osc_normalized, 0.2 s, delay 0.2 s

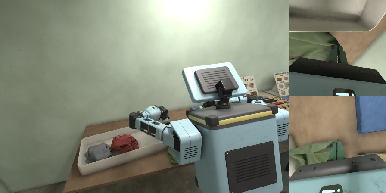R 577 -177 140, 38 22 -90, 5 -98 -21, 2. L 570 175 128, 38 -21 -90, 92 4 38, 5. Base. Camera -498 501 906, 91 -13 -40, -18 -98 -9

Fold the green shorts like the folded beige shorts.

[0.125, 0.003, -0.116, -0.022, 0.037, -0.011, 1.00, 0.110, 0.002, -0.107, 0.021, 0.036, 0.000, 0.88, 0.000, 0.000, 0.000]
